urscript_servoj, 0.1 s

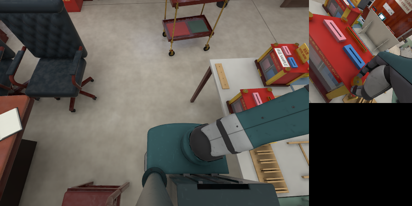R joints 75 28 140 -25 -3, 178 -399 1004, -3 -1 -100, 29 -96 0, 10, tips 14 29 124, 16 65 126, 6 44 70. Torso joints 788. Base. Head 0 66. Camera -1 172 1716, 41 0 -91, 0 -100 0
servoj([1.3141, 0.4945, 2.4422, -0.4428, -0.0475])
rq_move(227)
set_thumb([0.014, 0.029, 0.124])
set_index([0.016, 0.065, 0.126])
set_middle([0.006, 0.044, 0.070])
set_torso([0.788])
set_base([0.000, 0.000, 0.0000])
set_head([-0.0015, 1.1509])

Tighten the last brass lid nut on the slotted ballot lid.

servoj([1.3144, 0.4931, 2.4428, -0.4410, -0.0472])
rq_move(210)
set_thumb([0.015, 0.024, 0.124])
set_index([0.015, 0.069, 0.126])
set_middle([0.006, 0.044, 0.069])
set_base([0.000, 0.000, 0.0001])
